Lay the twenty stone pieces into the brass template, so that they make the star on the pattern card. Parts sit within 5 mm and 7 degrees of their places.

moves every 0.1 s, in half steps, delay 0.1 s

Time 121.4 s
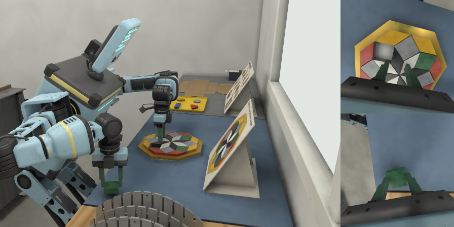C518 R453638486501600500600499506048e388594445 L493637579500600500519500598041e500588656

R530474570500506502500 L502492572
R535492588500508500500e597468511 L501490592
R535500596500508500500e605464518 L501488600
R535498596500508500500 L501486598
R535500594500508500500 L501486596
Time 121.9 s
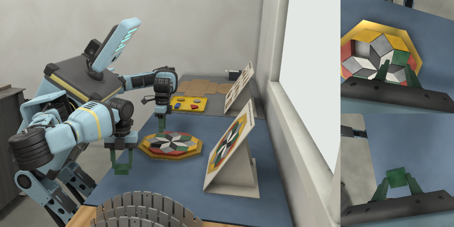C518 R461632505500600500600500500048e411586447 L493634600500600500519500598041e496586677

R535500594502508500500 L501486598
R535498594502508498500 L501488598
R535498596500508498500e598472563 L501488598e443498589
R535500594500508500500e592474571 L503486598
R537500592500506500500e584482574 L503486596
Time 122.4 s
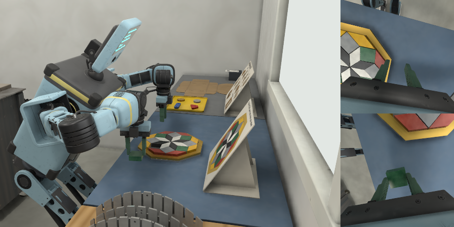C518 R470632531500600499600500492048e441580461 L493630626500600500519500598041e483587702

R537500592502506500500e576488578 L501486594
R537500590502508498500e566488579 L503484594
R537500592500508498500e563492583 L503486598
R535500590500508500500e555494581 L501488594
R528510575502506500500e542502572 L500490578
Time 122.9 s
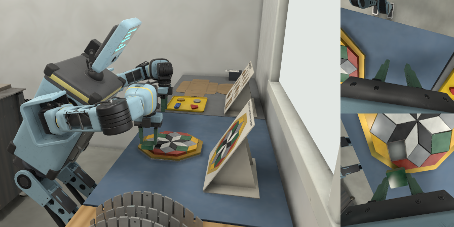C518 R481632557500600499599500485048e461576482 L494626653500600500519500598041e463589722

R519520553502504498500e527504551 L501492556
R509516526 L500496530
R504504508500502500500
hold
hold
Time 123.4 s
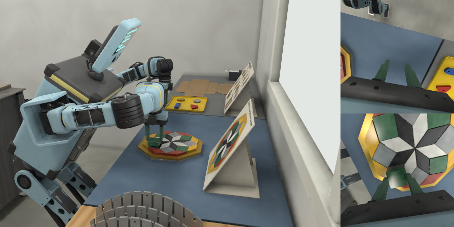C518 R485635569500600500598500481048e468577494 L494625666500600500519500598041e452591728

R500504502
R500512504
R502520504
R502524504
R502522502
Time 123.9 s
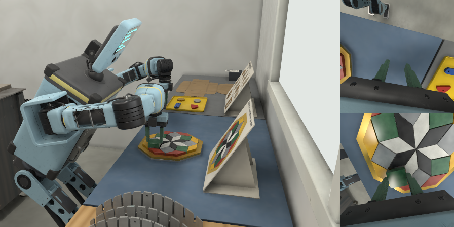C518 R485638570500600500598500481048e469578495 L494625666500600500519500598041e453591727

R498514500
R498506500
R500504500500500500514
R500502500500500500508
hold
